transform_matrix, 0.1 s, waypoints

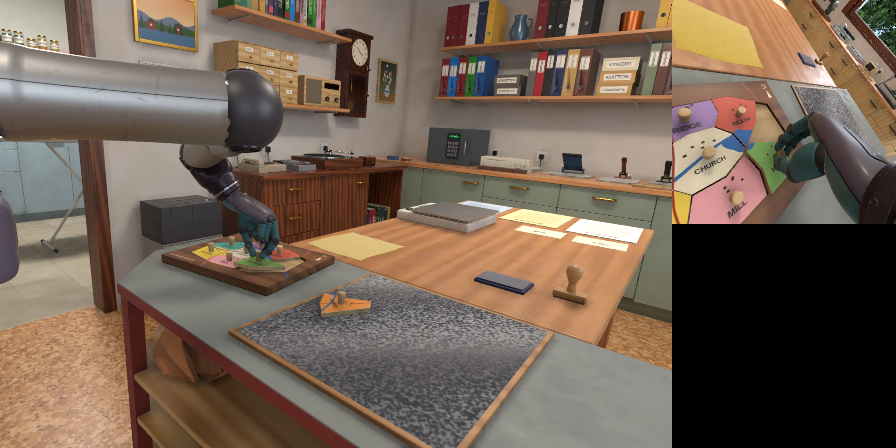R 609 35 55, 0 -1 -100, 56 -83 1, 6, tips 15 37 124, 24 57 125, 6 58 125, -10 42 56, -22 42 51. Camera -14 -565 330, 82 53 -24, 55 -83 5
matrix: 0.826 0.564 -0.001 0.609 0.564 -0.826 -0.014 0.035 -0.009 0.011 -1.000 0.055; gripper: 0.006; thumb: 0.015 0.037 0.124; index: 0.024 0.057 0.125; middle: 0.006 0.058 0.125; ring: -0.010 0.042 0.056; little: -0.022 0.042 0.051

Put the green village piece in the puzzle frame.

matrix: 0.824 0.566 0.001 0.609 0.566 -0.824 -0.015 0.035 -0.007 0.013 -1.000 0.056; gripper: 0.000; thumb: 0.015 0.044 0.122; index: 0.023 0.054 0.124; middle: 0.006 0.053 0.123; ring: -0.011 0.043 0.057; little: -0.021 0.042 0.052
